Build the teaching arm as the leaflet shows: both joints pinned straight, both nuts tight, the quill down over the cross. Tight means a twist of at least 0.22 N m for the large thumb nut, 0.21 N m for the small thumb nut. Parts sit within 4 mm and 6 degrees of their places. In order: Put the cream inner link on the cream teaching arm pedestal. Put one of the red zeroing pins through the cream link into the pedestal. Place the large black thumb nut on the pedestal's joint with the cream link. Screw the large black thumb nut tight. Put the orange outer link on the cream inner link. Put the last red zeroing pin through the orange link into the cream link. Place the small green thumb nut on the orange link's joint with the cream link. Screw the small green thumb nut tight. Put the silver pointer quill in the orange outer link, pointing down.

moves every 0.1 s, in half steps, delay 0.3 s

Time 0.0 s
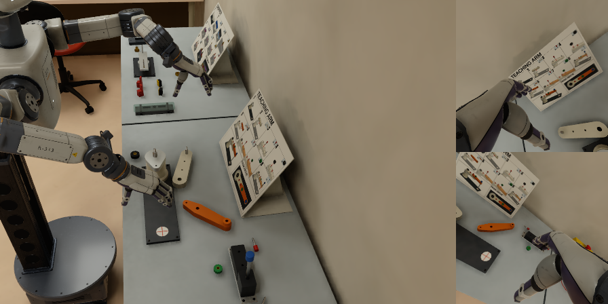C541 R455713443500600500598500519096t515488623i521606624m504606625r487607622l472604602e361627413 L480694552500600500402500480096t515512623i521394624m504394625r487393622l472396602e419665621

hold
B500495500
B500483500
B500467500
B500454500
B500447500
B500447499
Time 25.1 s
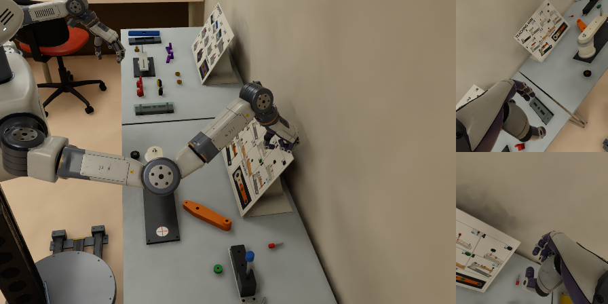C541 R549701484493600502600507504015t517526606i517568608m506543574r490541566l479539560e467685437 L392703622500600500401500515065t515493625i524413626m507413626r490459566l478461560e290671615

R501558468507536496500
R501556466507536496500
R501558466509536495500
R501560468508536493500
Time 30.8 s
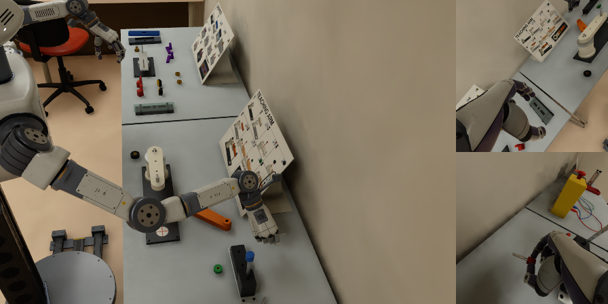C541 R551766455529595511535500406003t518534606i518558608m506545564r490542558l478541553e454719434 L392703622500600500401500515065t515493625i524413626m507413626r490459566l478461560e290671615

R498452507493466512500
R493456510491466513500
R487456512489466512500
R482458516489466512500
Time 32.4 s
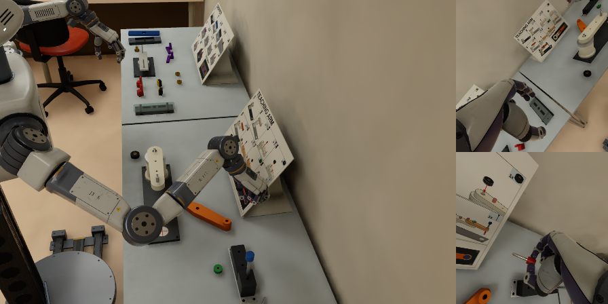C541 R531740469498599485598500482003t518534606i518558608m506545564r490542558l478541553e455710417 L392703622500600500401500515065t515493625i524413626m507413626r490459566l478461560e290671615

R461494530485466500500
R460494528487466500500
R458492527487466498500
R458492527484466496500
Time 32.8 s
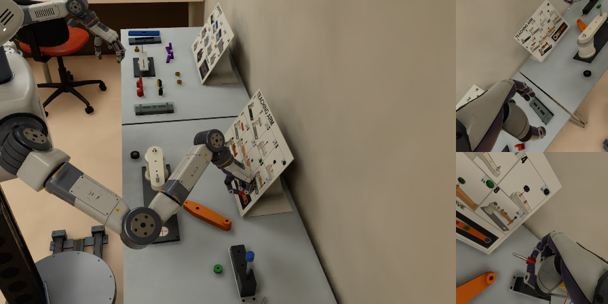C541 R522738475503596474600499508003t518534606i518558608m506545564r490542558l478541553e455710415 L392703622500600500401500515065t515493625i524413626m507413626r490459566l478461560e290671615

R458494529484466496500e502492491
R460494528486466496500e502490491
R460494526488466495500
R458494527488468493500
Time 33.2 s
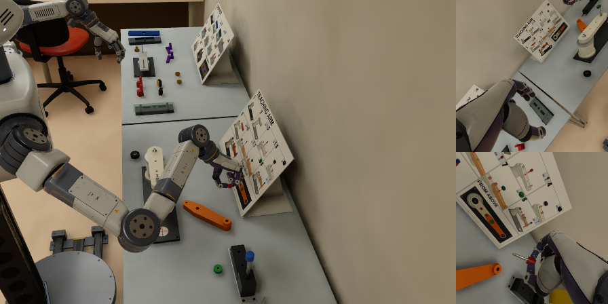C541 R514737480512593466595499531003t518534606i518558608m506545564r490542558l478541553e454710413 L392703622500600500401500515065t515493625i524413626m507413626r490459566l478461560e290671615

R457496525487466491500
R458494527487466491500
R457494525489466491500
R458494527491466490500
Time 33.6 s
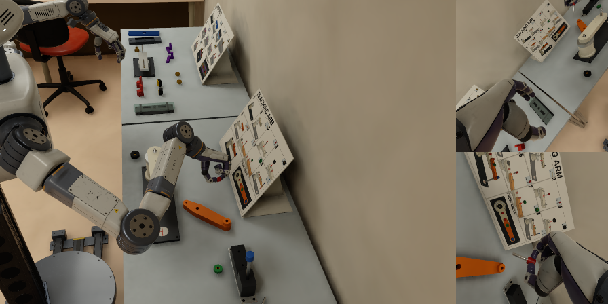C541 R506736486525589461585499553003t518534606i518558608m506545564r490542558l478541553e454709411 L392703622500600500401500515065t515493625i524413626m507413626r490459566l478461560e290671615

R459496524491466490500
R459494524490466488500
R459496524490466488500
R460496526492468488500
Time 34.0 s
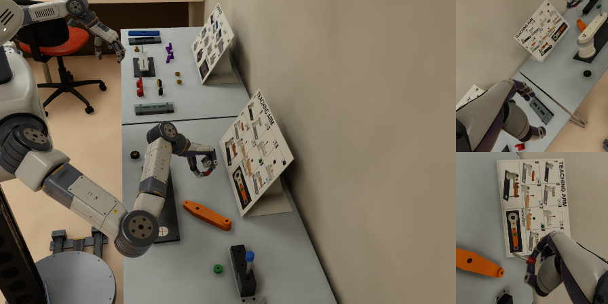C541 R496734492544582463565499576003t518534606i518558608m506545564r490542558l478541553e453708409 L392703622500600500401500515065t515493625i524413626m507413626r490459566l478461560e290671615

R458496527492468488500
R457496525494466487500
R461496522496466487500e495492483
R460496520496466485500e495490483
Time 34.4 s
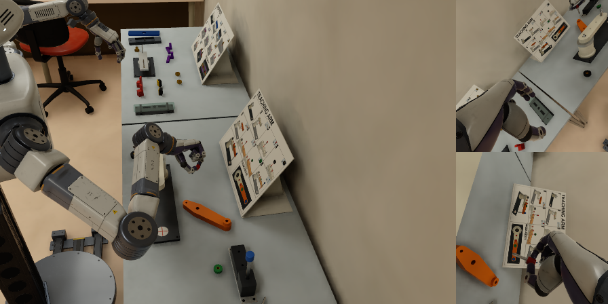C541 R487733498560575471544499590003t518534606i518558608m506545564r490542558l478541553e452708408 L392703622500600500401500515065t515493625i524413626m507413626r490459566l478461560e290671615

R458496521496466485500
R459496522498466486500
R461494524500466485500
R461492522500466485500
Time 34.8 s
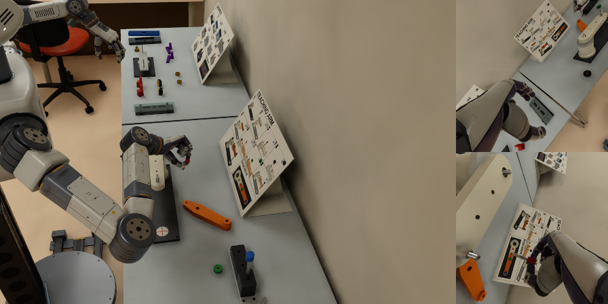C541 R480731502572567483523499597003t518534606i518558608m506545564r490542558l478541553e452707405 L392703622500600500401500515065t515493625i524413626m507413626r490459566l478461560e290671615

R461492522500466485500
R462494519502466485500
R460496520504464486500
R460494520504464486500
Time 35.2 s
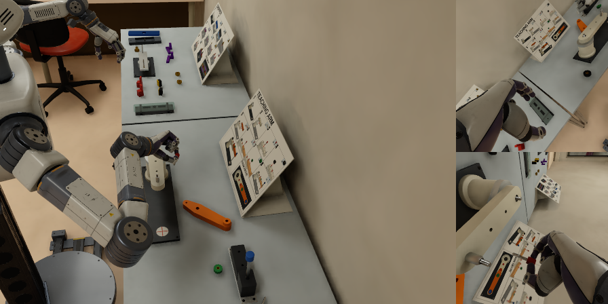C541 R470730509582557505494499600003t518534606i518558608m506545564r490542558l478541553e450707402 L392703622500600500401500515065t515493625i524413626m507413626r490459566l478461560e290671615

R460496520504466486500
R461498522506466486500
R463500523506466486500
R461504524507468488500
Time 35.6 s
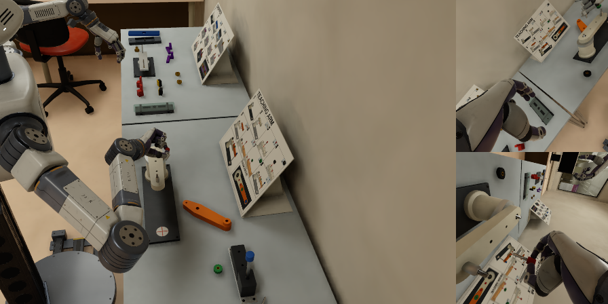C541 R462728513583549525472499596003t518534606i518558608m506545564r490542558l478541553e448705397 L392703622500600500401500515065t515493625i524413626m507413626r490459566l478461560e290671615

R459510524507472490500
R474526518505484494500
R490538509501494498500
R499526502
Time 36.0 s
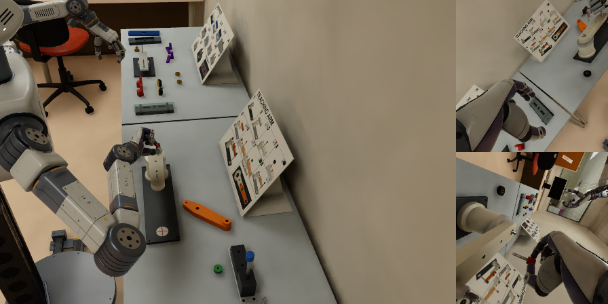C541 R452728519578537550447499585003t518534606i518558608m506545564r490542558l478541553e446705395 L392703622500600500401500515065t515493625i524413626m507413626r490459566l478461560e290671615

hold
hold
hold
R501506496498500501500
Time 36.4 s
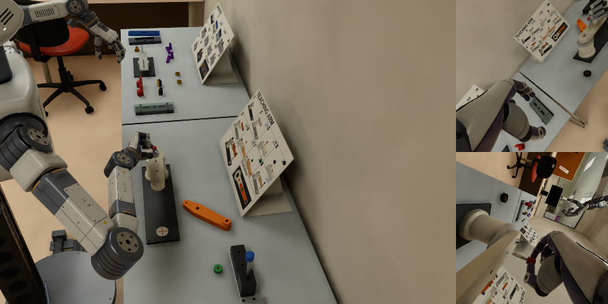C541 R450734521576535554443499582003t518534606i518558608m506545564r490542558l478541553e444709395 L392703622500600500401500515065t515493625i524413626m507413626r490459566l478461560e290671615

R502512493
R503510495498500501500t499502499
hold
hold
hold
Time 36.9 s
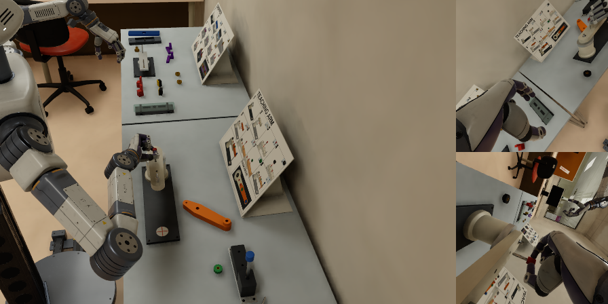C541 R450735520576536554443499582003t518534606i518558608m506545564r490542558l478541553e444709395 L392703622500600500401500515065t515493625i524413626m507413626r490459566l478461560e290671615

R500504500
R498508501502500501500
R499510502
R501510502
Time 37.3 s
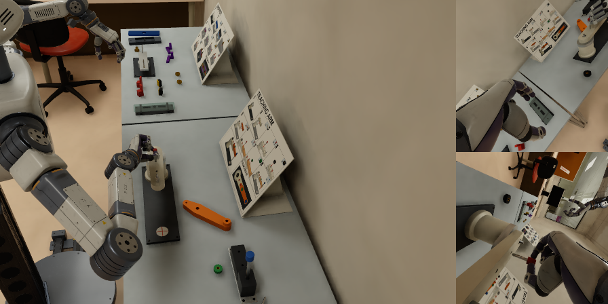C541 R450735520576536554442500582003t517534606i518558608m506545564r490542558l478541553e444709395 L392703622500600500401500515065t515493625i524413626m507413626r490459566l478461560e290671615

R500508500
hold
hold
hold
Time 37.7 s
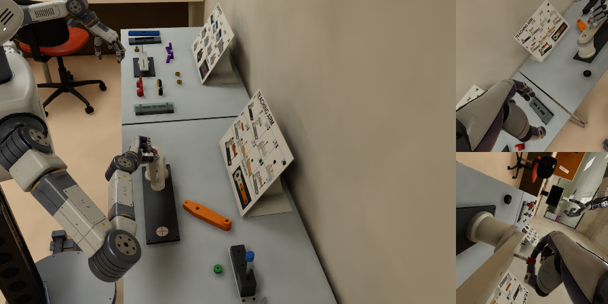C541 R450737521576536554443499582003t517534606i518558608m506545564r490542558l478541553e443711395 L392703622500600500401500515065t515493625i524413626m507413626r490459566l478461560e290671615

R500506500
R500510500
R500514500
R500516500
R500516500
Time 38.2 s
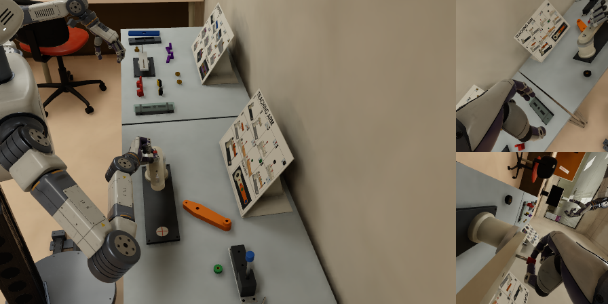C541 R450738521576536554442499582003t517534606i518558608m506545564r490542558l478541553e442711394 L392703622500600500401500515065t515493625i524413626m507413626r490459566l478461560e290671615

R500516500e501504502
R500516500
R502518499
hold
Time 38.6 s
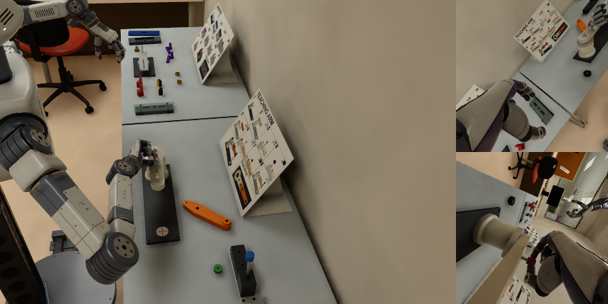C541 R450742521576536554443498582003t517534606i518558608m506545564r490542558l478541553e441713394 L392703622500600500401500515065t515493625i524413626m507413626r490459566l478461560e290671615

R500504500
hold
hold
Ri501496498
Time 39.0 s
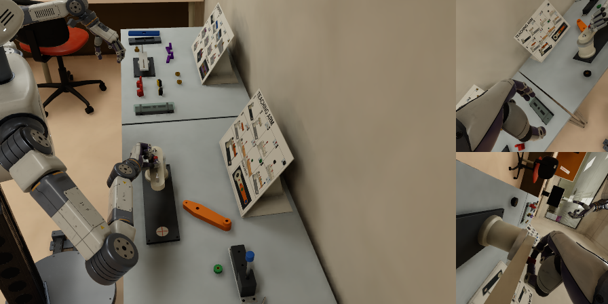C541 R450744521576536554442498582003t517534606i518558608m506545564r490542558l478541553e441714394 L392703622500600500401500515065t515493625i524413626m507413626r490459566l478461560e290671615

Rt500501500i500499500
Rt500499500i500501500
Rt500496500i500503500
Rt500495500i500505500
Rt500493501i499508499m500499504r500498503l501498502
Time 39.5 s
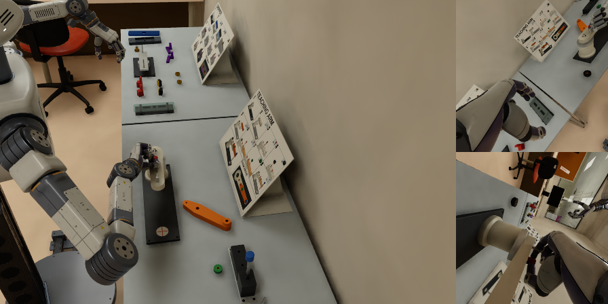C541 R450744521576536554443498582003t517533607i518558608m506545564r490542558l478541553e441714395 L392703622500600500401500515065t515493625i524413626m507413626r490459566l478461560e290671615

Rt500497500i499506499m500499507r501497504l500498503
Ri499503500m500499507r500499506l500499502
Rm500500505l500500502
R500498500t500501500m500500503r500501503
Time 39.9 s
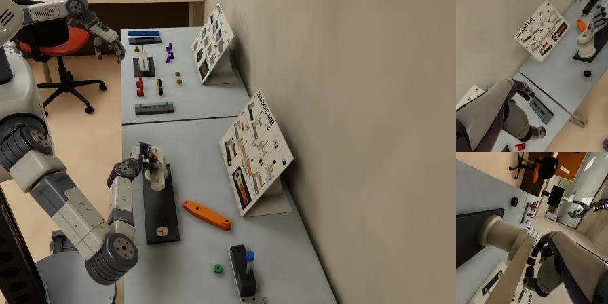C541 R450744521576536554443499582011t517528607i518564608m506544565r490541558l478541553e441714395 L392703622500600500401500515065t515493625i524413626m507413626r490459566l478461560e290671615

R500496500r500500502l500500502
R499482498r500500502
R498466499l500500502
R499446498
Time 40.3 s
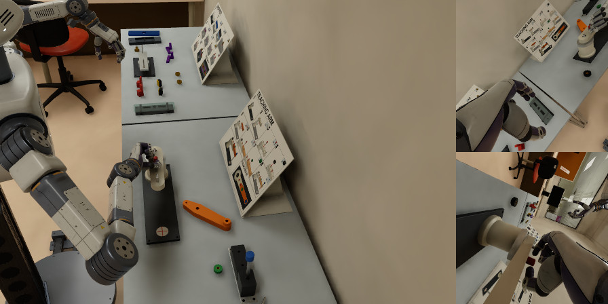C541 R450744521576536554442498582013t517527607i517567608m506543573r490540564l478540556e441714395 L392703622500600500401500515065t515493625i524413626m507413626r490459566l478461560e290671615

R499438498m500500501l501500501
R500458500l501500501
R500486500
hold
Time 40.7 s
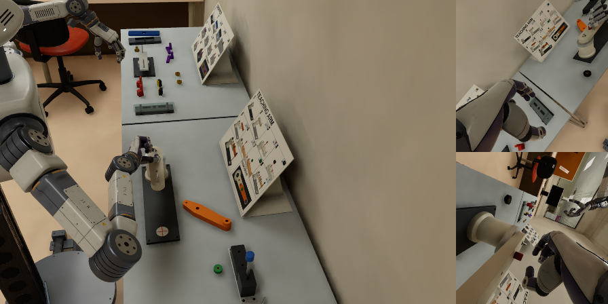C541 R450735520576536554442498582013t517527607i517567608m506543574r490540566l478540558e443710394 L392703622500600500401500515065t515493625i524413626m507413626r490459566l478461560e290671615

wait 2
Rt500497504i500503506m500500504
Rt501487513i500515514m499505522
Rt500475517i504529516m498529543
Rt499468511i506531508m499552542
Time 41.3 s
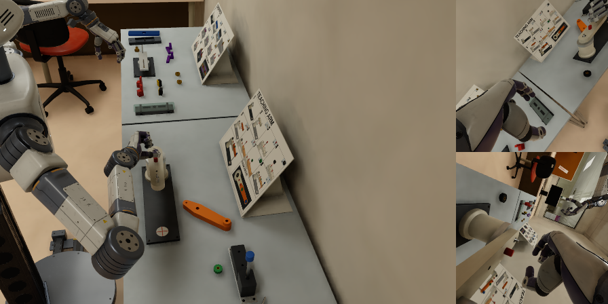C541 R450732520576536554443499582013t517527607i517567608m506543574r490540566l479540559e445707394 L392703622500600500401500515065t515493625i524413626m507413626r490459566l478461560e290671615

Rt499475504i505518502m500551525
Rt498487499i503506499m502535506
Rt498494499i502503499m502516500
hold
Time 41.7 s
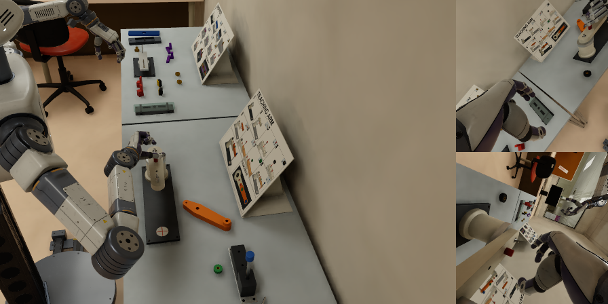C541 R450732520576536554443499582053t518508623i519592625m504559611r490540566l479540559e445707394 L392703622500600500401500515065t515493625i524413626m507413626r490459566l478461560e290671615

hold
R495482510493488510500t500505501i500493501m500493500
R489468520485478519500t500511501i500484501m500487500
R482476530481474520500t500515501i500485501m500487500
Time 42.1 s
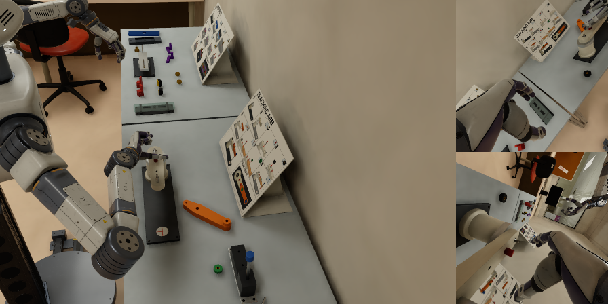C541 R450732520576536554443498582096t515488623i524605624m506606625r490540566l479540559e445707394 L392703622500600500401500515065t515493625i524413626m507413626r490459566l478461560e290671615

R476496540481472520500t500513500i500488500m500488500
R474506545481472520500t500512500i500495500m500488500
R471512544479474521500t500506500i500495500m500495500
R471516544476472519500t500501500i500499500
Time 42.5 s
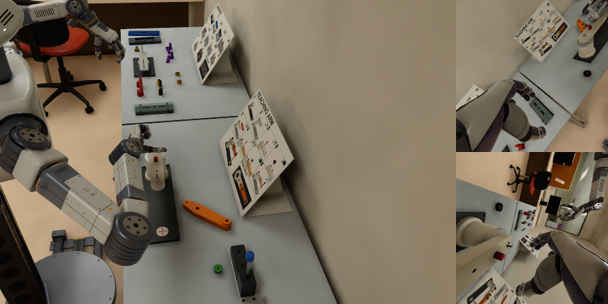C541 R447728524564548559433499574079t515499624i524591625m507594625r490540566l479540559e453696399 L392703622500600500401500515065t515493625i524413626m507413626r490459566l478461560e290671615

R472518541476472517500t500505500i500497500m500499500r500500499e541394597
R478516538479476514500t500502500m500497500r501500500e526394597
R482514532481482512500t500504500i500497500r500500499e514428583
R482514532480482510500t499500500i500499500r500500501e509482566
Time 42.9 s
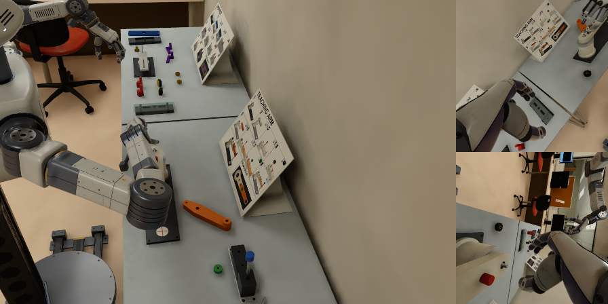C541 R440731533544566562419499558061t515509624i524584625m507585625r490540566l479540559e464680415 L392703622500600500401500515065t515493625i524413626m507413626r490459566l478461560e290671615

R477514536478478511500e508526562
R472516539476474511500t500499500i500501500e506542569
R471518544474472512500e503536580 Le500500500
R470520546472472510500
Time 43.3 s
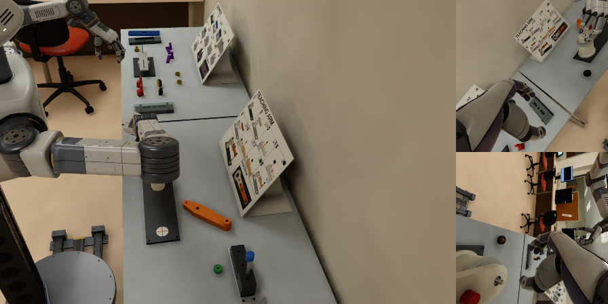C541 R435735541528578556411500545055t515512624i524582625m506582625r490540566l479540559e467666433 L392703622500600500401500515065t515493625i524413626m507413626r490459566l478461560e290671615

R471524544473474508500
R472530539473474506500
R477534536472474504500r500500499
R480536533473474501500
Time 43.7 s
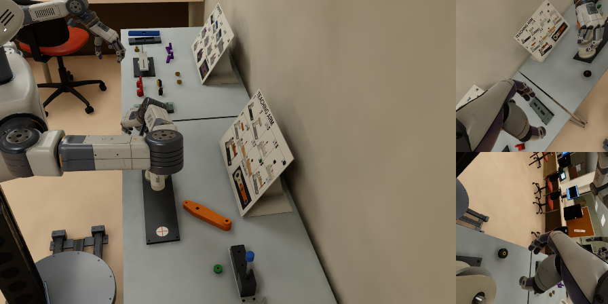C541 R428739549512589544403500526056t515511624i524582625m507582625r490540567l479540559e468673450 L393703622500600500401500515065t515493625i524413626m507413626r490459566l478461560e290671615

R481542528473474501500e465520594
R484548523473474500500e458522593
R491552519472474498500e453530582
R497556511474476497500e450550573
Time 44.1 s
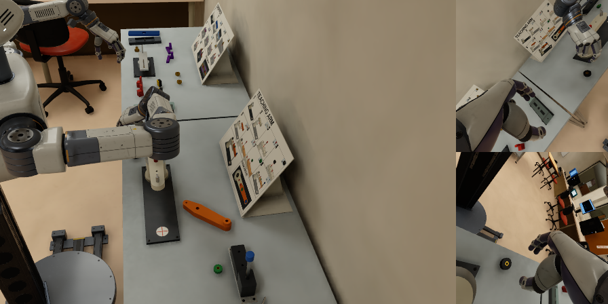C541 R423746556502597526400500506056t515511624i524582625m507582625r490540566l479540559e463679470 L392703622500600500401500515065t515493625i524413626m507413626r490459566l478461560e290671615

R500560508480482497500e452564551
R501558504487488498500e459562533
R500534500e479534514
Re495510504
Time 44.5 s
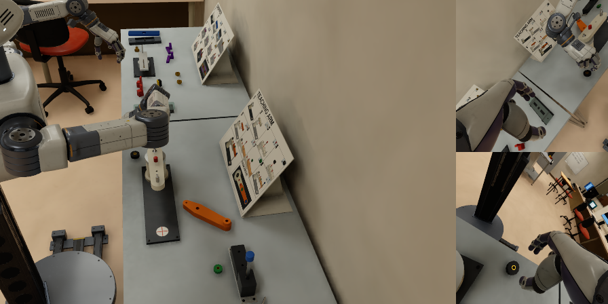C541 R420756560499600508401500488056t515511624i524582625m507582625r490540566l479540559e453687488 L392703622500600500401500515065t515493625i524413626m507413626r490459566l478461560e290671615

hold
R500500500499500498500
hold
R500506500
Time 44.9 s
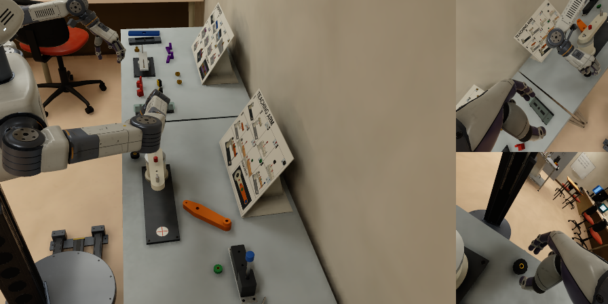C541 R420765560500600500402500481056t515511624i524582625m507582625r490540566l479540559e447695492 L392703622500600500401500515065t515493625i524413626m507413626r490459566l478461560e290671615

R502528499e491532496
R502546499501500498500e482552497
R500546500e479550498
R500532500e483534499
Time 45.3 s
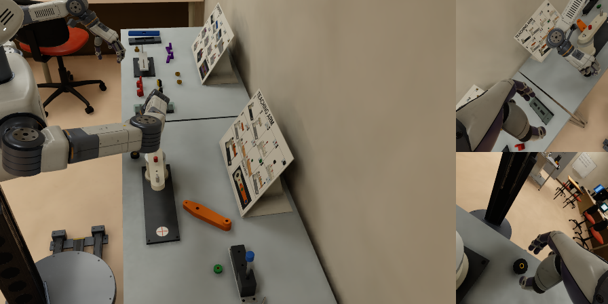C541 R420766560500600500402500481056t515511624i524582625m507582625r490540566l479540559e447695492 L392703622500600500401500515065t515493625i524413626m507413626r490459566l478461560e290671615

R500516500500500500500
hold
hold
Rt500502500i500498500m500498500
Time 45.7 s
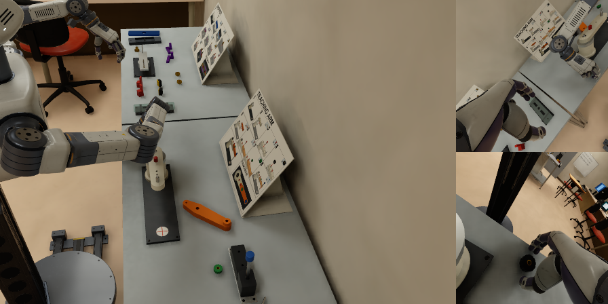C541 R421775560501600500402501481056t515511624i524582625m507582625r490540566l479540559e443705492 L392703622500600500401500515065t515493625i524413626m507413626r490459566l478461560e290671615

Rt500505500i500495500m500495500
Ri500495500
Rt500505500i500495500m500495500
Rt500504500i500495500m500495500
Rt500504500i500495500m500495500
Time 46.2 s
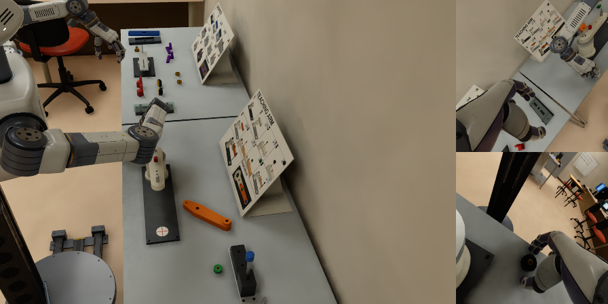C541 R421775560501600500402501481052t515513624i524580625m506580625r490540566l479540559e443705492 L392703622500600500401500515065t515493625i524413626m507413626r490459566l478461560e290671615

Rt500504500i500495500m500495500
Rt500504500i500495500m500495500
Rt500504500i500495500m500495500
Rt500504500i500495500m500495500
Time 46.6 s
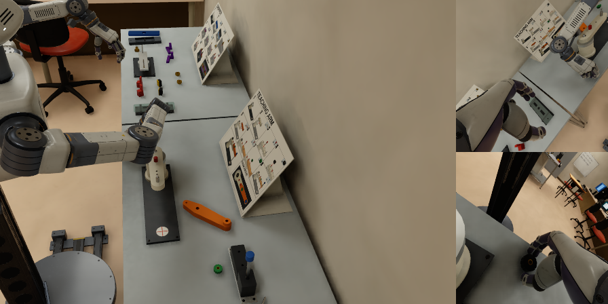C541 R421775560501600500402501481040t515519624i524574625m506574625r490540566l479540559e443705492 L392703622500600500401500515065t515493625i524413626m507413626r490459566l478461560e290671615

Rt499500500i500495500m499500500
R500496500t500504499i500499499m500499499
R500492500t501509498i499498499m500497499r500500498l500500498
R498480501t501511498i499497499m500496499r500500497
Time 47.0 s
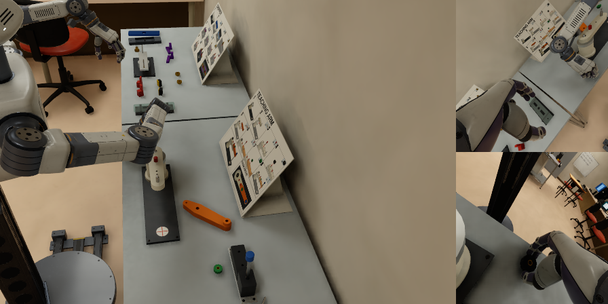C541 R421775560501600500402501481032t515522625i524568626m506568625r490540566l479540559e443705492 L392703622500600500401500515065t515493625i524413626m507413626r490459566l478461560e290671615

R498470501t501508498r500500497l501500497
R498458501t501508499i499495499r500500497
R499452502r500500497l501501498
R500464500r500500497l500500498
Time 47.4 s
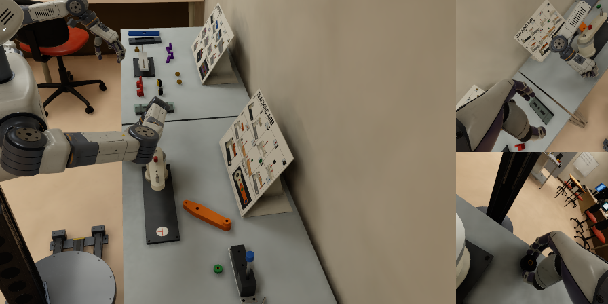C541 R421773560501600500402501481030t515523624i524568625m506568625r490540564l479540558e444704491 L392703622500600500401500515065t515493625i524413626m507413626r490459566l478461560e290671615

Rm500496499r500500497l500500498
R500498500t501509498l500500498
Rr500501498l500501498
Rm500495498r500501498l500501498
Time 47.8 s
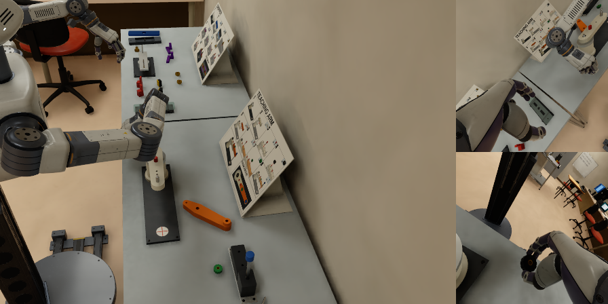C541 R420764560501600500402501481030t515523624i523568625m506568625r490540561l479540555e446701490 L392703622500600500401500515065t515493625i524413626m507413626r490459566l478461560e290671615

Rt501509498i500495499
R502490499500496500500t501510498r499501499l500501499
R504464499500480500500l500501499
R505440496500468500500i499495499r499501499
